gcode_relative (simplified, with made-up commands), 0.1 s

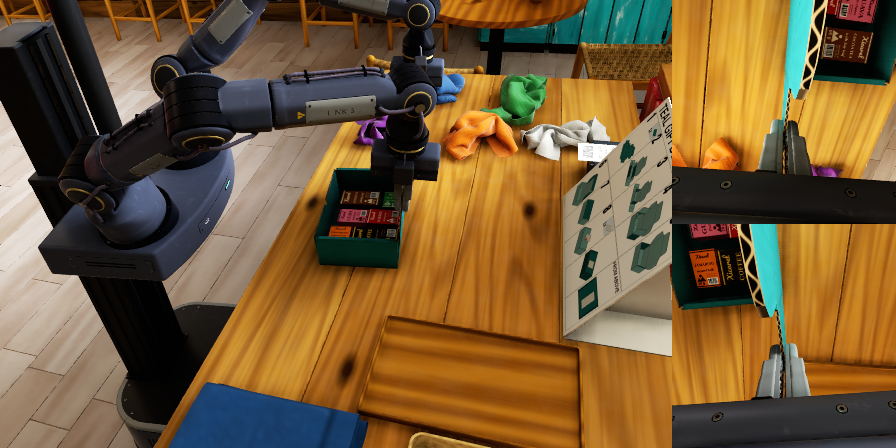R 611 -163 202, -7 7 -99, 100 -1 -7, 2. L 611 171 201, -7 -7 -100, -100 0 7, 2. Base. Camera 679 -961 808, -18 76 -63, 98 17 -9

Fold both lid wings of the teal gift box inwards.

T1 G91 G1 X-0.5 Y-0.1 Z0.0 A0.0 B0.0 C0.0 S1.3
T2 G91 G1 X0.3 Y0.2 Z0.0 A0.0 B0.0 C0.0 S4.5
